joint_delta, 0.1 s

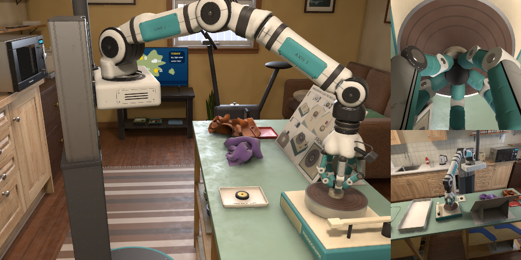R joints 44 66 55 -1 58 -168, 560 -506 130, 0 0 -100, -57 82 0, 19, tips 0 -18 145, 18 -7 146, 12 14 145, -7 14 145, -15 -5 144. Torso joints 788. Base. Camera -49 -1200 573, 27 90 -33, 96 -28 1

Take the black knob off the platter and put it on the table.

R500500499500500503485t500524484i465512472m482470474r514472476l528510477 B500500500
